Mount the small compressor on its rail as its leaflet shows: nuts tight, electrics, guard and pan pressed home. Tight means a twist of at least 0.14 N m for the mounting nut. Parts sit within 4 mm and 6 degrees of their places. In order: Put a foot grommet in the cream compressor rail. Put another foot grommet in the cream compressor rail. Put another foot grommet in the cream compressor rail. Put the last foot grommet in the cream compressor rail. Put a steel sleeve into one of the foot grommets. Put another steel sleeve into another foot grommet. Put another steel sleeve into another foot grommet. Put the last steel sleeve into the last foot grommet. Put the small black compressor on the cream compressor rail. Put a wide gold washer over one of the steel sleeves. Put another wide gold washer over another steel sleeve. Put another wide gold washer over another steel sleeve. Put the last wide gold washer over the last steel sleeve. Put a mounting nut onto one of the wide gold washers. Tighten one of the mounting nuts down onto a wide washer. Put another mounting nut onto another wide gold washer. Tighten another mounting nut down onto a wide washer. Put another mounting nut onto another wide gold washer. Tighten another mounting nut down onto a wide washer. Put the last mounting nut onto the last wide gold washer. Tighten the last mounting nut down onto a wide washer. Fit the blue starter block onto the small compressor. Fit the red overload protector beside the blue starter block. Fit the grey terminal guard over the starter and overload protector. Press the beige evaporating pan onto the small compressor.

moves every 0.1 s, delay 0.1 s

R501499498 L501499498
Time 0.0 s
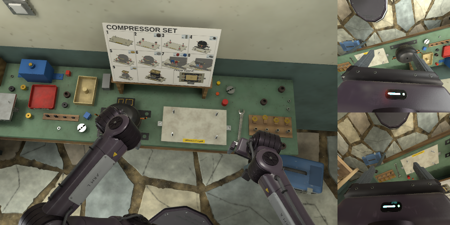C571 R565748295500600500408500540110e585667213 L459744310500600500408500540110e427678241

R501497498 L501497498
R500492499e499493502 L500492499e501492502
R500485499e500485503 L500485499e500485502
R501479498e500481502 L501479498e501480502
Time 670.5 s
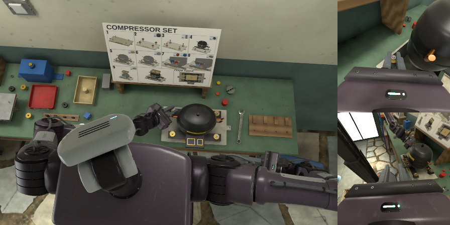C571 R565768294411540523525500597024e602659257 L506816364568553550560500420012e396738314

L498501498500514500500
L498501498500516500500
L499502498500517501500
L498502498500517501500
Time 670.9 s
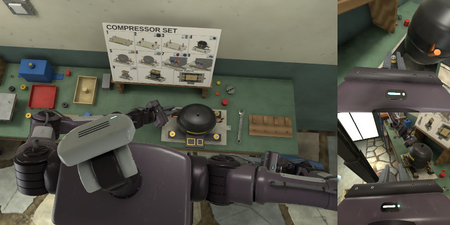C571 R565768294411540523525500597024e602659257 L507816363578552535542499409012e395735318

L498502498500517501500
L498502498500517501500
L498502497500517501500
L498502498501516501500
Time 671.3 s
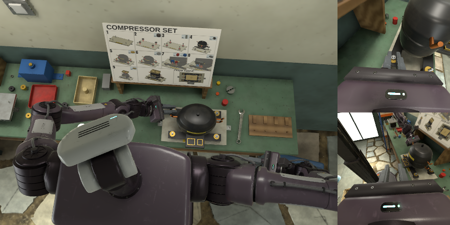C571 R565768294411540523525500597024e602659257 L507816363585552511514499401012e398729326

L498502498500514501500
L498502498500511501500
L498501499500507501500
hold
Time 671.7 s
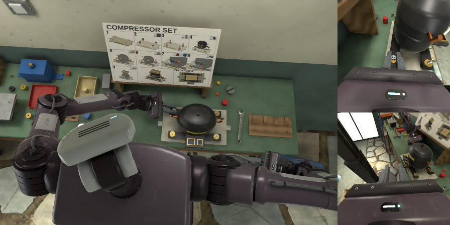C571 R565768294411540523525500597024e602659257 L507816362585552497497499400012e402726330

hold
L498501499501499500509
hold
L498501499500500501500
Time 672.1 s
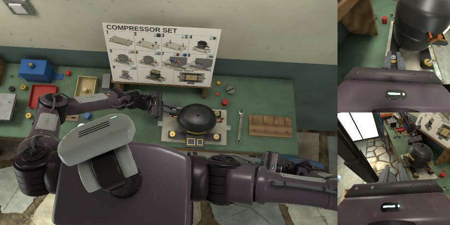C571 R565768294411540523525500597024e602659257 L507816362585552497497500400018e402726330

hold
hold
L499499499500496500500
L499499499500491500500
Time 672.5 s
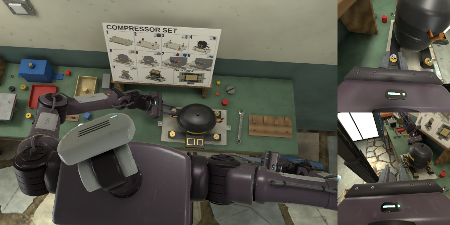C571 R565768294411540523525500597024e602659257 L507816363585553499499499400021e401726330

L499499499500487500500
L499498500500484500500
L499499500501483500500
L499499500501484499500
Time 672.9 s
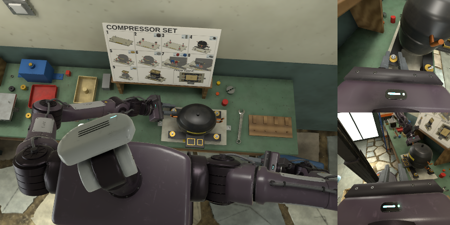C571 R565768294411540523525500597024e602659257 L507816363583553518522500402021e396730324

L498499500500484499500
L499499501500483500500
L499499500500483500500
L499499500500484500500
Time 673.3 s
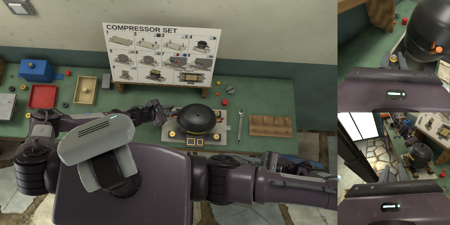C571 R565768294411540523525500597024e602659257 L506816363576553539546499411021e394735318

L498500500500484500500
L499499500500484500500
L498500499500486500500
L498500499501489500500
